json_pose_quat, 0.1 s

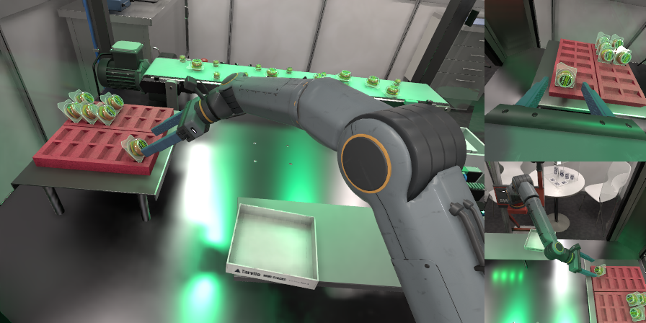R 745 562 929, 0 81 -59, 100 0 0, 86. Camera 119 346 1398, 77 -4 -63, 2 -100 9
{"arm": {"position": [0.745, 0.562, 0.929], "rotation": [0.321, -0.630, -0.630, -0.320], "gripper": 0.086}}

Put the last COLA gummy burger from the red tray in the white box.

{"arm": {"position": [0.746, 0.583, 0.915], "rotation": [0.317, -0.629, -0.632, -0.322]}}
